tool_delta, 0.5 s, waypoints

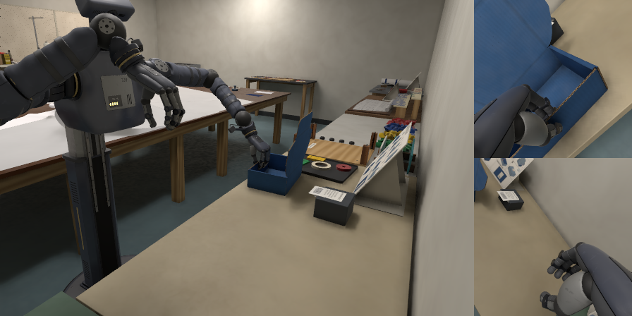R -170 172 712, 0 100 0, 99 0 -11, 31, tips 15 24 124, 21 70 125, 4 70 126, -13 71 121, -28 72 109. L 112 490 1274, 1 100 -1, -77 2 64, 0, tips 16 -42 124, 22 -55 126, 4 -52 125, -12 -48 121, -27 -51 108. Base. Camera 1347, 1 34 94, 100 -3 0

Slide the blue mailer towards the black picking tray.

R500500500500500500501t500500500i500500500m500500500r500500500l500500500 L500500500500500500507t499505500i499494500m500494500r500495500l500494500 B500500500
